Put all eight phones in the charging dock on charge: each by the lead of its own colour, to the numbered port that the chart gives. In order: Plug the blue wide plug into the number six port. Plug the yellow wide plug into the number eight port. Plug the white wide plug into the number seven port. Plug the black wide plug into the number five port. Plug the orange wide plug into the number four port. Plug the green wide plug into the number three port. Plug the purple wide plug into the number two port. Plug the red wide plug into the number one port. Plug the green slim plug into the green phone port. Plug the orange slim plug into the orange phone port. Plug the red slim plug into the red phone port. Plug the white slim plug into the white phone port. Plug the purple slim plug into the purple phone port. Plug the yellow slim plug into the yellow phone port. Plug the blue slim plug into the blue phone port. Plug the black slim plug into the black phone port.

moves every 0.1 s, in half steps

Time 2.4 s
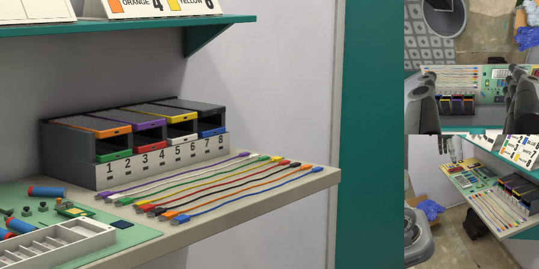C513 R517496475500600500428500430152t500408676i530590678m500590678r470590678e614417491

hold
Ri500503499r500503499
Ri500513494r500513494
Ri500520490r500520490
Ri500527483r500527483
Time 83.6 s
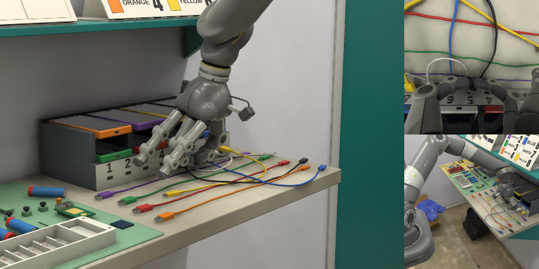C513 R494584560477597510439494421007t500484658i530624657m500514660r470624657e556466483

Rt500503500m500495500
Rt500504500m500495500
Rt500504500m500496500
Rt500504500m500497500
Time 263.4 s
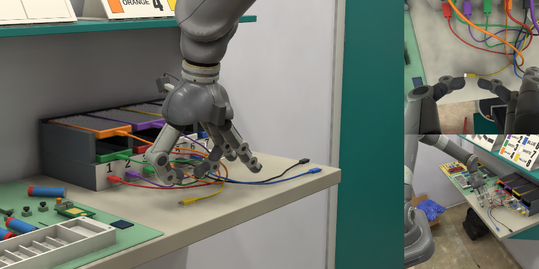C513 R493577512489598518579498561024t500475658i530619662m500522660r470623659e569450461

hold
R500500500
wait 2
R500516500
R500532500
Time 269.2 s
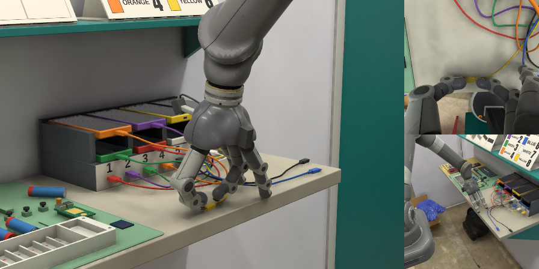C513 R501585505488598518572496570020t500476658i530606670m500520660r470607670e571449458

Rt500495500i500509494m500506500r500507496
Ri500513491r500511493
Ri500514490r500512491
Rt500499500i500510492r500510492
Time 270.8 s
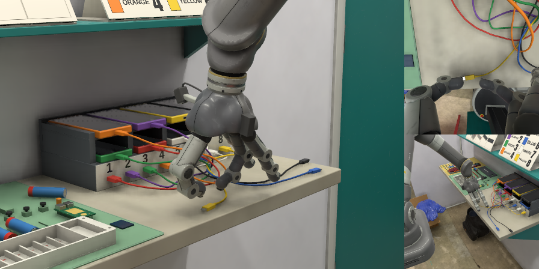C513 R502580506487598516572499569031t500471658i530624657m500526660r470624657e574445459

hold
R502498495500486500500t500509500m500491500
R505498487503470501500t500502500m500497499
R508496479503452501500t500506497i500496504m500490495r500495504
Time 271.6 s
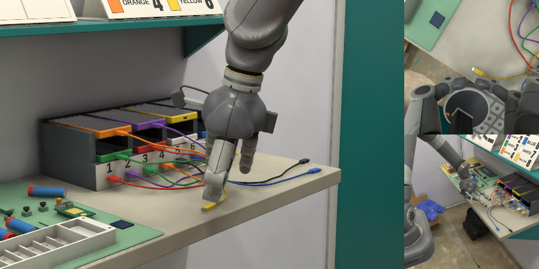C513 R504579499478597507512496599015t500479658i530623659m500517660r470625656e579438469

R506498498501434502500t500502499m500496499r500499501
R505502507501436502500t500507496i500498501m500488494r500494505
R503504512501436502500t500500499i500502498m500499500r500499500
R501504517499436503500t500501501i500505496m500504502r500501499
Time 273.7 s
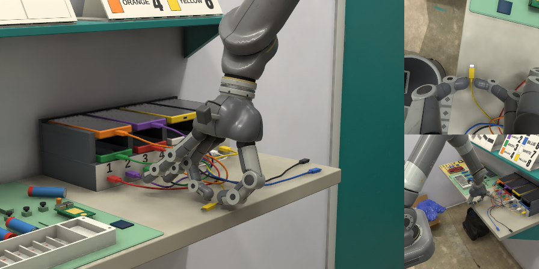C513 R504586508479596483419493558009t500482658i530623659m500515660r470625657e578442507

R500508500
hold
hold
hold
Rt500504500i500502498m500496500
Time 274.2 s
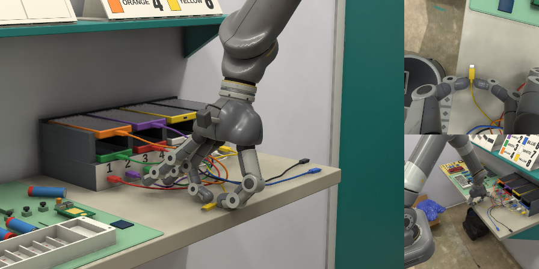C513 R503587508479596483419493558009t500482658i530623659m500515660r470625657e578442508

Rt500505500
Rm500495500
Rt500499500m500499500
Rt500501499i500501499m500496498r500497503
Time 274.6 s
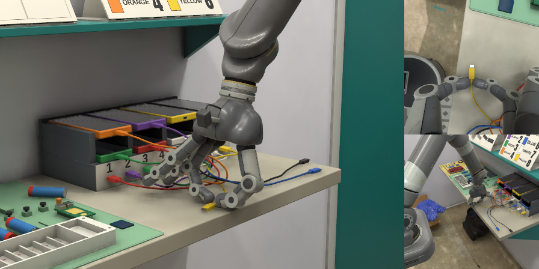C513 R503587508479596483419492558005t500485658i530622659m500513661r470624657e578442508

Rt500501498i500497502m500496497r500493506
Rt500503498i500495504m500495497r500493506
Rt500503499i500496503m500496498r500493506
Ri500499501r500493505
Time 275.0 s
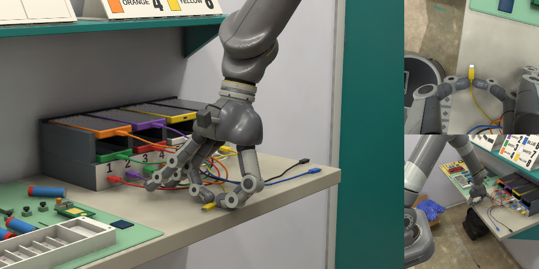C513 R503587508479596483419493558005t500484658i530614666m500512660r470618663e578442508

Rr500495504
hold
Rt500504498m500494497r500497502
R502496499t500507496m500488494r500499500
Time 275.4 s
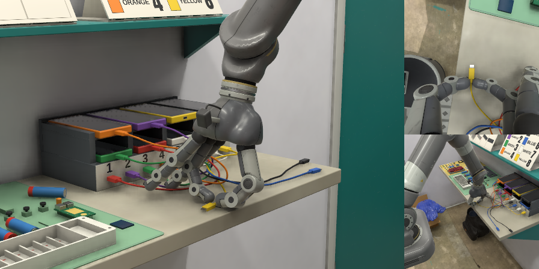C513 R503587508479596484419492558004t500485658i530615666m500512660r470615666e578442508

R503486497498502501500t500511493i500498501m500482489r500498501
R508466488498508501500t500512492i500496503m500481488r500493505
R513446484499516498500i500496503r500492505
R514436492499534498500t500513492i500494504m500481488r500492505
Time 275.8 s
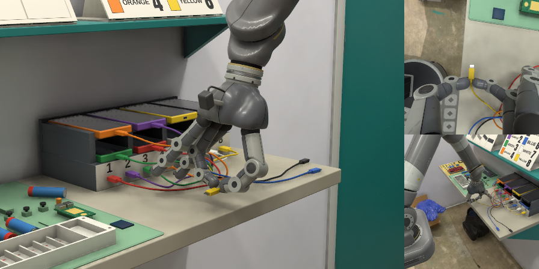C513 R505580506478596484423493563004t500485658i530612668m500512660r470609669e582437504

R514434503497552499500i500497502r500494504
R516440517497562497500i500498501r500493504
R516448526497566497500i500498501r500495503
R512456532497568497500
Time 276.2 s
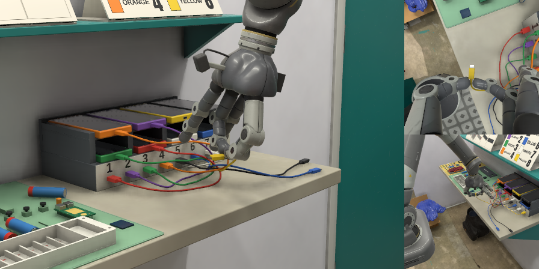C513 R509565510473596495465496594004t500485659i530607671m500512660r470600674e591428493

R511460536495568498500i500496502r500498500
R512470547495566498500e509492459
R511478561497566499500i500496502r500498500e494502455
R507486571497568499500i500496502r500496502e485508465
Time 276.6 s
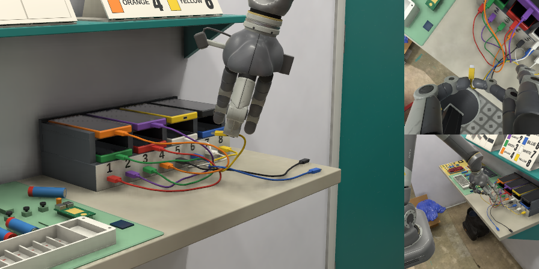C513 R511559522474596505517500599004t500485659i530602673m500512660r470598675e594426484

R505494583497568499500i500496502e476516480
R506500589497566499500i500496502
R500502587498562501500
R488506584498552501500i500497501
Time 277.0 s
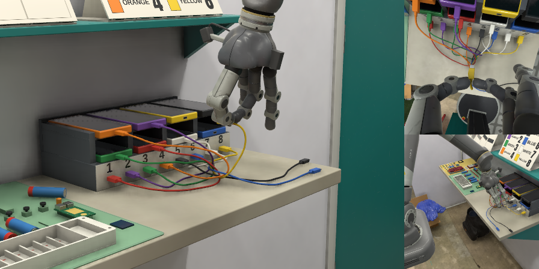C513 R511559541479597514562502578004t500485659i530598675m500512660r470594677e587430482

R476512582498542501500
R467514571501528502500i500498501
R464512557503516501500
R462508544501508502500
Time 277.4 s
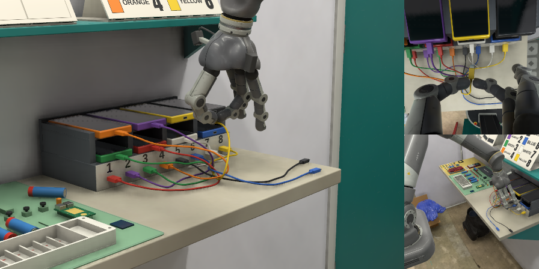C513 R504561556482597517576503564004t500485659i530596676m500512660r470594677e576439486

R464506537501504502500
R470502530
R475500522
R486500513
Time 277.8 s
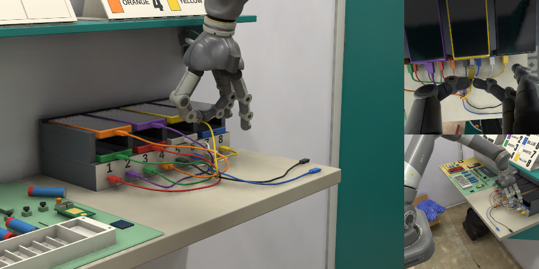C513 R498562562482597518577503564004t500485659i530596676m500512660r470594677e571445490

R495500504
hold
R500500500
hold
hold
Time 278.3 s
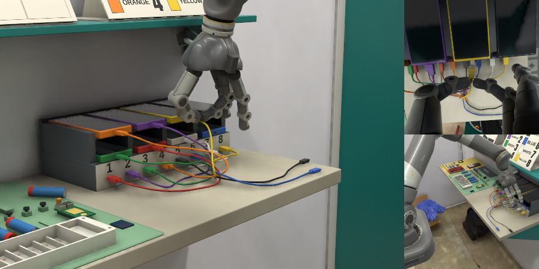C513 R497562562481597518577503564004t500485659i530596676m500512660r470594677e571445490

hold
R498500505497502503500
R493500509493502505500
R493500509
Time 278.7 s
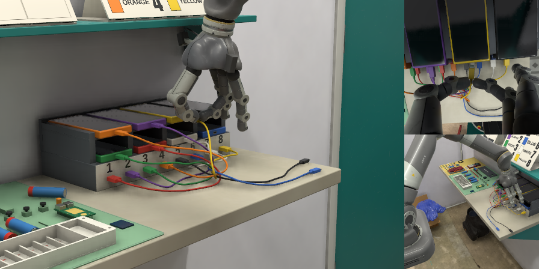C513 R496562564479597515578507563004t500485659i530596676m500512660r470594677e571445492

R493500505
R493500505
R494500507
R495500509499500503500
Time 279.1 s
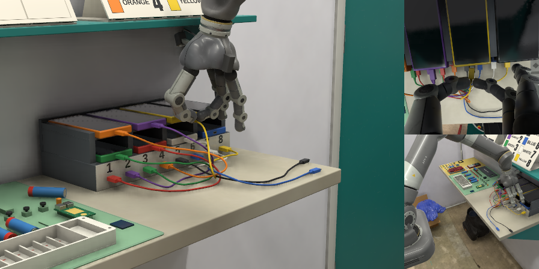C513 R495562564480597515577507563004t500485659i530596676m500512660r470594677e570446493

R493498509
R491498510
R491498510
R493498509
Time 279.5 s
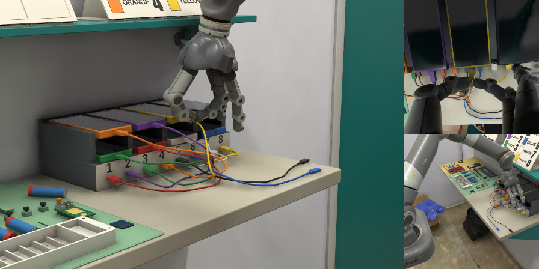C513 R495563565479597514577507563004t500485659i530596676m500512660r470594677e570447495

hold
hold
R499498503t500510494i500499500m500485492
R502498499t500503498m500495497
R504500498t500499500i500501500m500501500
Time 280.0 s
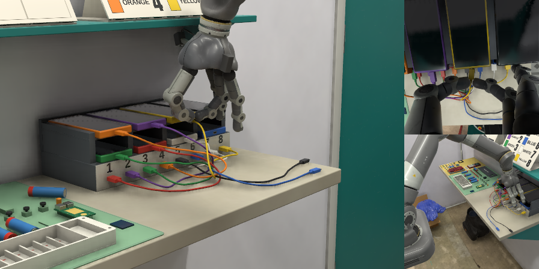C513 R494562565478597515577508563004t500485659i530595676m500512660r470594677e570447494

R503500497501500497500t500498500i500501500m500502500
R507500491504496494500t500496500m500504500
R512500486507494491500t500495500i500506497m500505500r500507497
R510502493509492490500i500516491r500517491
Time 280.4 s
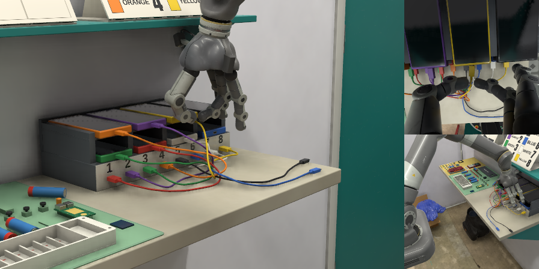C513 R496563564482597517576503565011t500481659i530597676m500516660r470596676e570447492

R508506503507492491500t500498499i500521487r500517490
R505506507503496492500i500519487r500516490
Rr500514490
R499500498i500507494r500511491
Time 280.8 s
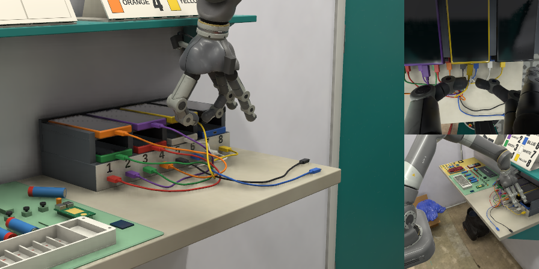C513 R497563564486597519574497568014t500480658i530620661m500518660r470617663e568448490

Ri500504496r500507494
Ri500503497
Ri500504496r500502498
Rt500505500i500504496m500495500
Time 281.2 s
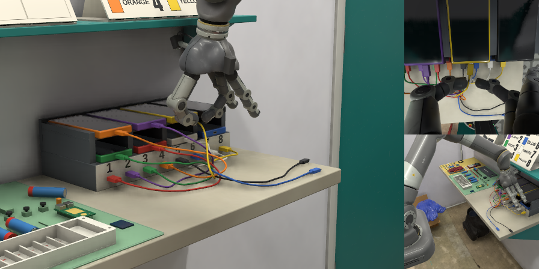C513 R497563564486597519574497568014t500480658i530621661m500517660r470624658e568448490

R502500499
Rm500495500
Rt500504500m500495500
Rt500504500m500495500
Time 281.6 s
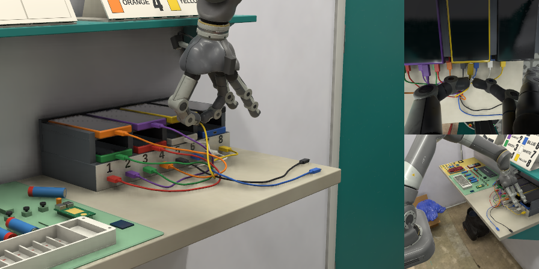C513 R497563564486597519574497567004t500484658i530620661m500512660r470624657e568448490

Rt500504500m500495500
Rt500504500m500495500
Rt500504500m500495500
R499500503t500505499m500495499
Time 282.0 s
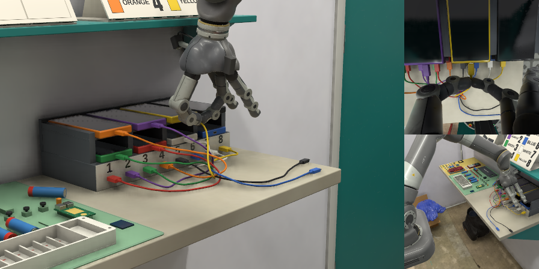C513 R497563564486597519574497568000t500488659i530620661m500507662r470624657e568448490

R493496505t500505499
R491496508t500502498i500504497m500496497r500499501
R491496510i500502498m500495497r500496504
R488496514501500502500t500502498i500500499r500494505
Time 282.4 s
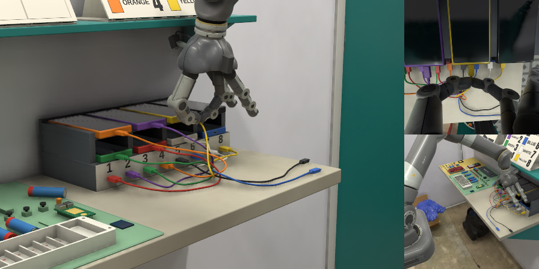C513 R496563565487597519574496568000t500488659i530622660m500507662r470624658e567449491

R487496514i500498501
R486496513i500495504
R486498513r500497502
R487498514
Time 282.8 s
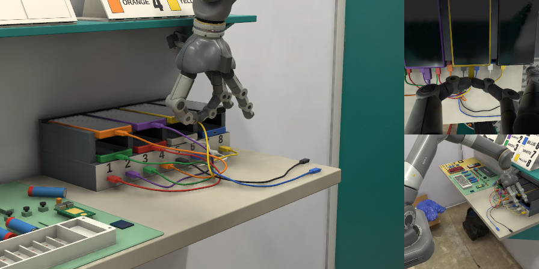C513 R496563565487597519573496568000t500487659i530617663m500508662r470617663e567450491

hold
R491496510
R498496505
R499496503
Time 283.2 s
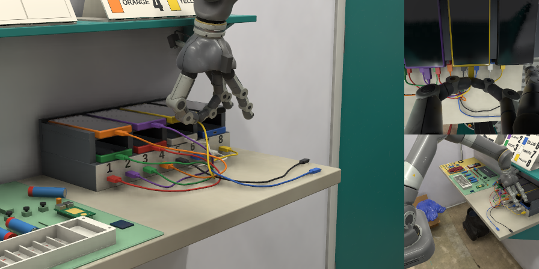C513 R496563565486597519573497568000t500487659i530616664m500508662r470616664e567449491

R499498503
hold
hold
R501498502t500503498m500496498
Rt500500498i500504497m500501498r500504497
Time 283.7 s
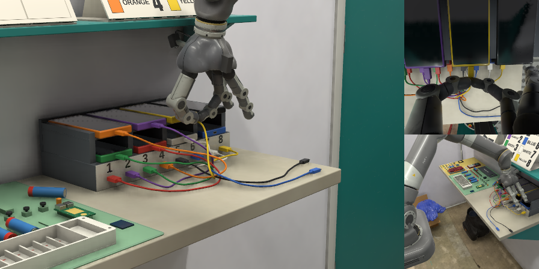C513 R496563565486597520573497568000t500487659i530616664m500508661r470616664e568449491

R504496498t500496498i500507494m500506498r500507494
R508494492t500495499i500508493m500507499r500508494
R525494476m500506500
R544496461500502500500i500503498
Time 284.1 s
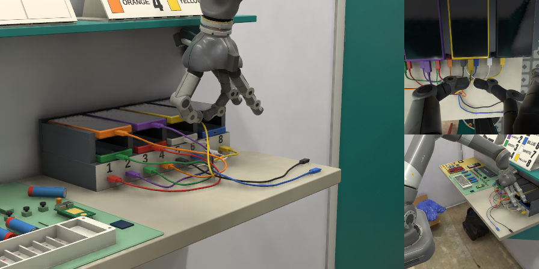C513 R500562562486597520574497567009t500483658i530624657m500515660r470625657e570446489

R564494455502516499500t500499500
R574496460502536499500
R566504482502558499500
R557512510501576497500
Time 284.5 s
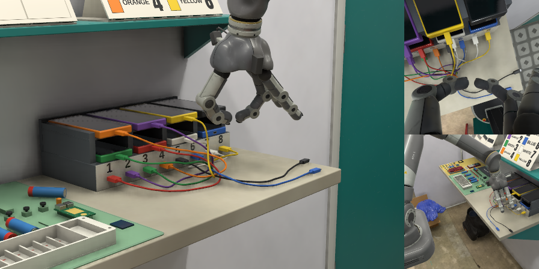C513 R513561556491597524589497546010t500482658i530625657m500515660r470624657e575441478

R551522524501584497500
R551528524501584497500
R553532523501580497500
R554538525501578497500
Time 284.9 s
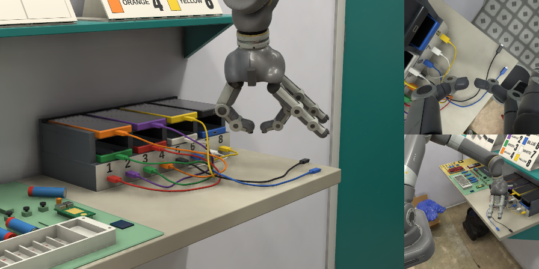C513 R526567561508597525599496483010t500482658i530625657m500515660r470624657e567450473

R552544525501574497500
R549546523501568497500
R538536518501552497500
R525524513501534497500
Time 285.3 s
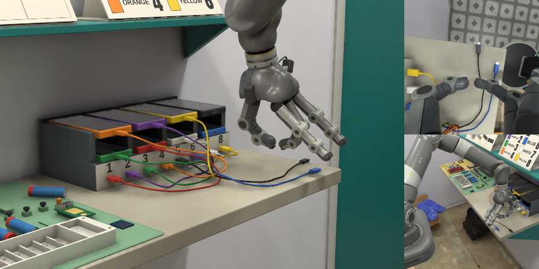C513 R537577566521596518576495435010t500482658i530625657m500515660r470624657e560460476

R513512505500516500500
R504504500500504500500
hold
R500498500500500500500
hold
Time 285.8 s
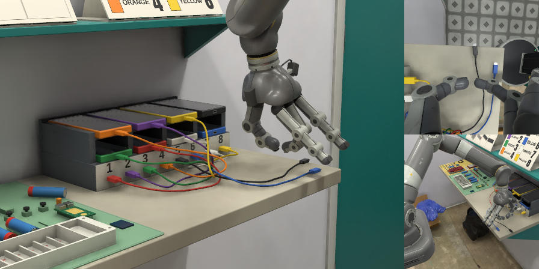C513 R538578566522596517572495431010t500482658i530625657m500515660r470624657e559462477

hold
hold
R517504488
R535506474
R550506463
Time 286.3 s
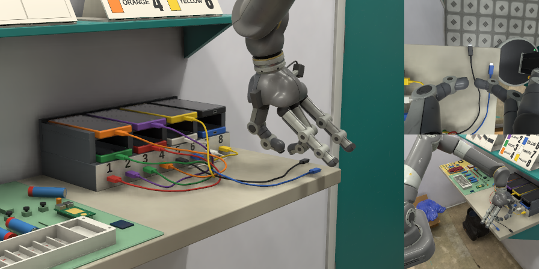C513 R542579563522596517572495431010t500482658i530625657m500515660r470624657e560460475

R554510459
R542520467499500498500
R524526481
R510530493
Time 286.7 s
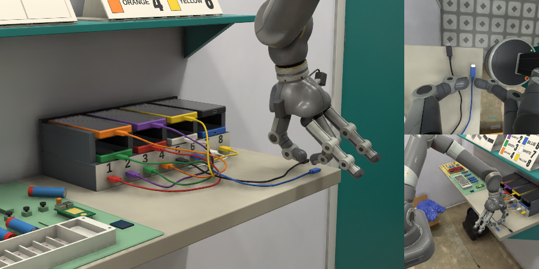C513 R551583556522596517573495431010t500482658i530625657m500515660r470624657e562457470

R502528499
R500518500
R500508500
R500504500
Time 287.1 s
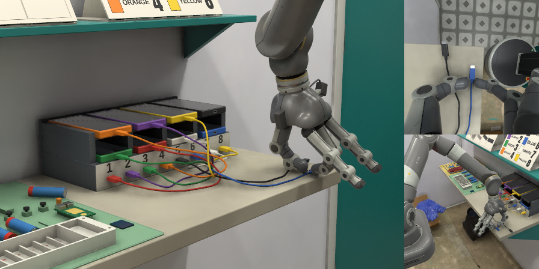C513 R551587556523596516572494431010t500482658i530625657m500515660r470624657e560460471

hold
hold
Rt500504501m500496500
Rt500505501m500495500
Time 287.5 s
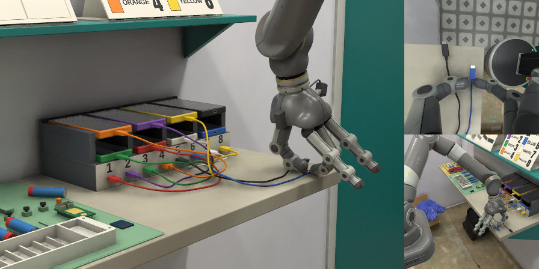C513 R551587556523596516572495431008t500483657i530625657m500515660r470624657e560460471

Rm500495500
Rt500499500m500499500
Rt500501499i500498501m500496498r500499501
Rt500501498i500495505m500495497r500495504
R502502499t500502499i500493506r500493506
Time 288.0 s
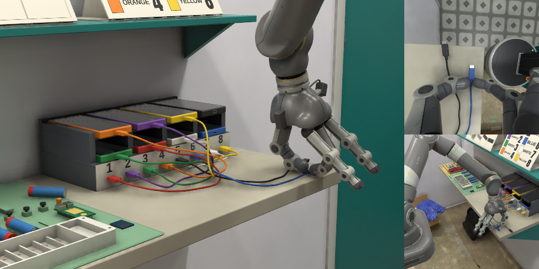C513 R551587556523596516572495431005t500484658i530622659m500512660r470622659e560460471

Ri500492506r500493505
Ri500492506r500493505
Ri500493505r500494505
Ri500492505r500492505
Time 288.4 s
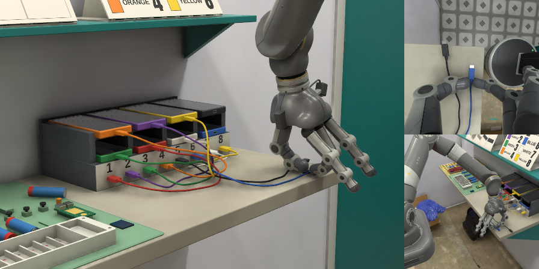C513 R551587556523596516572495431005t500484658i530612667m500512660r470614666e560460471

Rr500495503
Ri500495503r500501499
hold
hold
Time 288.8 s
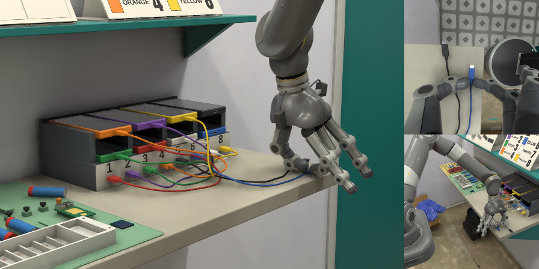C513 R551587556523596516572495431005t500484658i530606670m500512660r470609670e560460471

R502494499t500505497i500501500m500491495r500507495
R502484499500498500500t500509495i500499500m500485491r500505497
R497464497500490500500t500510494i500495503m500484490r500502499
R491446495501476502500t500507496i500493504m500489493r500498502
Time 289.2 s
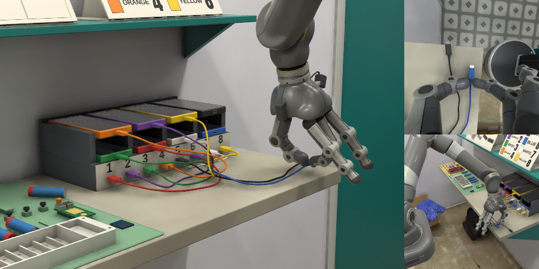C513 R551581556521596518577495436004t500484658i530604672m500512660r470613667e562457470

R483436496501456502500t500506497i500492504m500491495r500496503
R476434499502438504500t500508496m500489494
R471442504502430504500t500509495i500496502m500487492r500497502e558432503
R470456506502428504500t500510494i500497501m500485491r500498501
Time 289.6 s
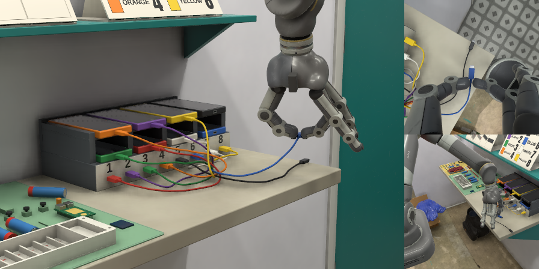C513 R545568556508596526598498479004t500484658i530597675m500512660r470608670e574443468

R462470514502426504500t500511494m500483490
R460482524500426504500t500512493m500482489r500499500
R455496532500432504500r500497502
R452508540500436504500t500512492r500495503
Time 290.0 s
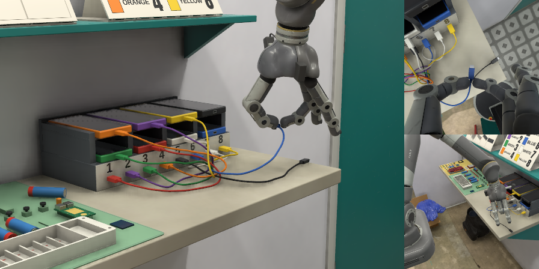C513 R535565562491596525594500534004t500484659i530595676m500512660r470606672e582434479

R446516543498438505500e500502585
R445520545498442505500e490514583
R445524550497448503500
R444526552497462503500
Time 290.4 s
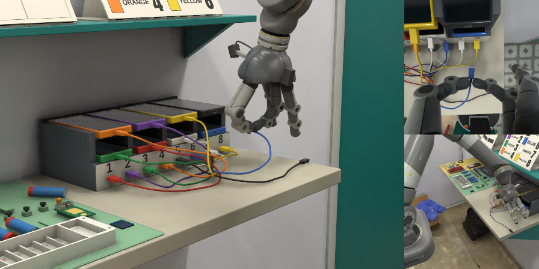C513 R522570572480596517572502570004t500484658i530595676m500512660r470602673e579437497

R448524551497476503500
R459518542499488503500
R472512527
R486506513m500483490r500499500
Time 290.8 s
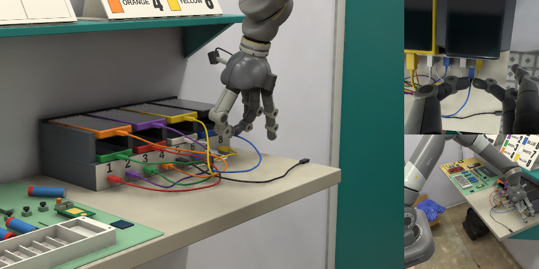C513 R514573580478596515566503575004t500484658i530595676m500512660r470602674e575445507

Rt500511493i500499501m500485491
R500502500501500502500t500507496i500498501m500490495r500497501
Rt500506496i500499501m500492496r500496502
Rr500496502
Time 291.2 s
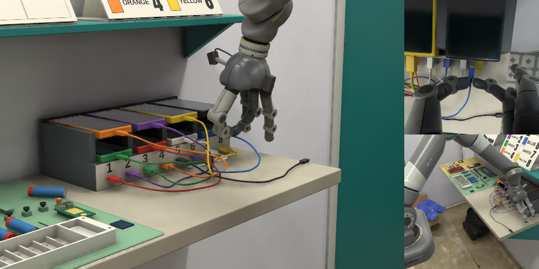C513 R513574580477596515566504575004t500484658i530594677m500512660r470598675e574445507

Rr500496501
hold
hold
R499500503
R496500506500502500500
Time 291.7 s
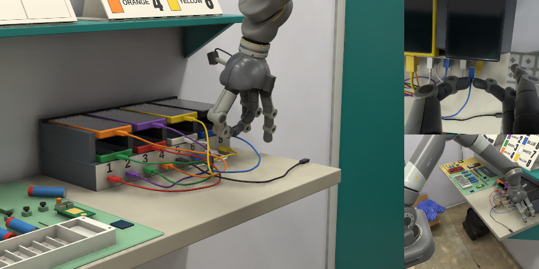C513 R513574580477596515566504575004t500484658i530594677m500512661r470595676e574445507

hold
hold
hold
R495500504
